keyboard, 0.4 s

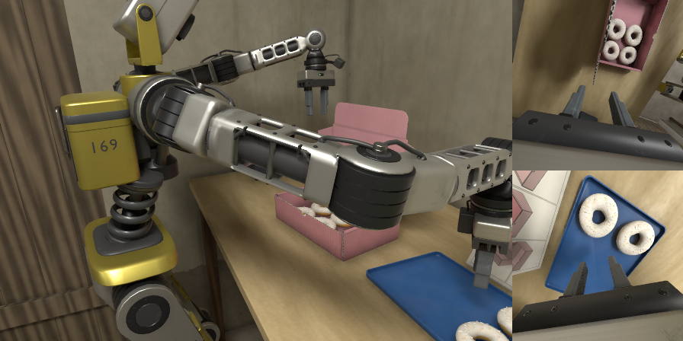R 372 390 537, -1 100 0, -49 0 -87, 39. L 178 191 1110, 1 99 -15, -86 -7 -50, 44. Base. Camera 477, -2 32 95, 100 5 0

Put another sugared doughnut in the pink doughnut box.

R> d36 f14 s66 e1
